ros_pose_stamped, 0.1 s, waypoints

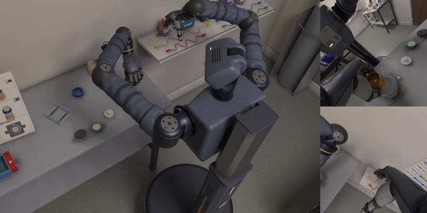R 511 -131 1132, 0 0 -100, 100 0 0, 96, tips 15 -12 123, 21 106 124, 4 106 125, -13 107 122, -28 104 102. L 505 110 938, 0 -1 -100, 99 -13 0, 45, tips 18 -18 124, 21 -79 125, 4 -79 125, -12 -73 121, -28 -75 109. Base. Camera -382 665 2063, 47 -41 -78, -58 -81 8
right_pose: {position: {x: 0.5105, y: -0.1308, z: 1.1324}, orientation: {x: 0.707, y: 0.707, z: 0.000, w: 0.000}}
right_gripper: {position: 0.0960}
right_thumb: {thumb_x: 0.0150, thumb_y: -0.0121, thumb_z: 0.1231}
right_index: {index_x: 0.0211, index_y: 0.1057, index_z: 0.1242}
right_middle: {middle_x: 0.0040, middle_y: 0.1063, middle_z: 0.1253}
right_ring: {ring_x: -0.0125, ring_y: 0.1067, ring_z: 0.1216}
right_little: {little_x: -0.0281, little_y: 0.1044, little_z: 0.1022}
left_pose: {position: {x: 0.5051, y: 0.1104, z: 0.9382}, orientation: {x: 0.751, y: 0.660, z: -0.001, w: 0.004}}
left_gripper: {position: 0.0454}
left_thumb: {thumb_x: 0.0178, thumb_y: -0.0184, thumb_z: 0.1243}
left_index: {index_x: 0.0209, index_y: -0.0791, index_z: 0.1254}
left_middle: {middle_x: 0.0036, middle_y: -0.0785, middle_z: 0.1253}
left_ring: {ring_x: -0.0124, ring_y: -0.0735, ring_z: 0.1211}
left_little: {little_x: -0.0278, little_y: -0.0748, little_z: 0.1088}
base: {forward: 0.0000, left: 0.0000, turn_left: 0.000}

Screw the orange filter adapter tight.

right_pose: {position: {x: 0.5114, y: -0.1296, z: 1.1324}, orientation: {x: 0.707, y: 0.707, z: 0.000, w: 0.000}}
right_thumb: {thumb_x: 0.0149, thumb_y: -0.0120, thumb_z: 0.1231}
left_pose: {position: {x: 0.5058, y: 0.1095, z: 0.9370}, orientation: {x: 0.806, y: 0.592, z: -0.001, w: 0.001}}
left_gripper: {position: 0.0305}
left_thumb: {thumb_x: 0.0146, thumb_y: -0.0430, thumb_z: 0.1183}
left_index: {index_x: 0.0202, index_y: -0.0636, index_z: 0.1225}
left_middle: {middle_x: 0.0039, middle_y: -0.0702, middle_z: 0.1230}
left_ring: {ring_x: -0.0124, ring_y: -0.0734, ring_z: 0.1212}
left_little: {little_x: -0.0277, little_y: -0.0746, little_z: 0.1088}
base: {forward: 0.0001, left: 0.0000, turn_left: 0.000}
